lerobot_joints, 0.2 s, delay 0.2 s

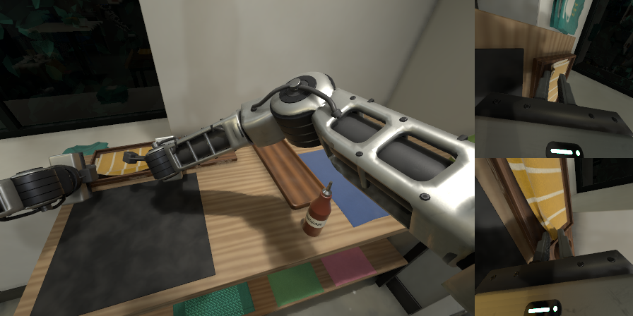R joints 90 0 -122 69 37 -56 15, 642 7 840, 82 -4 -57, 57 -2 82, 16. L joints 80 45 -104 90 -157 42 -8, 636 224 842, 82 -4 -58, 58 -2 82, 17. Torso joints 356. Base. Camera 121 -27 1239, 73 -24 -64, -31 -95 0
{"right_j1.pos": 90.1, "right_j2.pos": 0.1, "right_j3.pos": -122.3, "right_j4.pos": 68.7, "right_j5.pos": 37.3, "right_j6.pos": -56.3, "right_j7.pos": 15.1, "right_grip.pos": 15, "left_j1.pos": 80.2, "left_j2.pos": 44.6, "left_j3.pos": -103.8, "left_j4.pos": 90.2, "left_j5.pos": -157.4, "left_j6.pos": 42.3, "left_j7.pos": -7.7, "left_grip.pos": 15, "t1.pos": 356.1, "forward.pos": 0.0, "left.pos": 0.0, "turn_left.pos": 0.0}

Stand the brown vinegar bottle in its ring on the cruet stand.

{"right_j1.pos": 90.4, "right_j2.pos": 0.4, "right_j3.pos": -122.1, "right_j4.pos": 69.9, "right_j5.pos": 37.1, "right_j6.pos": -56.9, "right_j7.pos": 15.4, "right_grip.pos": 15, "left_j1.pos": 80.3, "left_j2.pos": 45.1, "left_j3.pos": -103.7, "left_j4.pos": 91.2, "left_j5.pos": -157.4, "left_j6.pos": 42.7, "left_j7.pos": -7.7, "left_grip.pos": 15, "t1.pos": 356.1, "forward.pos": -0.1, "left.pos": 0.0, "turn_left.pos": 0.0}
